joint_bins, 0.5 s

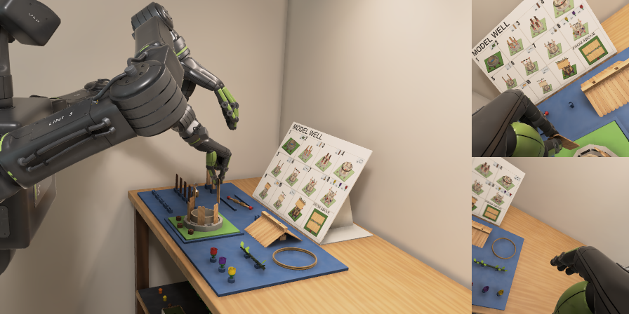R joints 116 15 -72 99 -98 106 -99, 427 8 392, 0 0 -100, 100 0 0, 96, tips 15 -12 123, 21 106 124, 4 106 125, -13 107 122, -28 104 102. L joints 102 71 -104 113 54 -69 72, 510 359 150, 6 2 -100, -93 -36 -6, 0, tips 15 -38 125, 17 -51 125, 6 -44 66, -10 -41 59, -22 -40 54. Torso joints 404. Base. Camera 329 -1023 601, 16 95 -26, 99 -15 4

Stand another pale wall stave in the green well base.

128 128 128 128 128 128 128 255 128 128 128 128 128 128 128 128 128 128 128 128 128 128 128 113 126 124 126 113 138 139 0 128 128 128 128 128 128 128 128 128 128 128 128 128 128 128 128 128 128 128
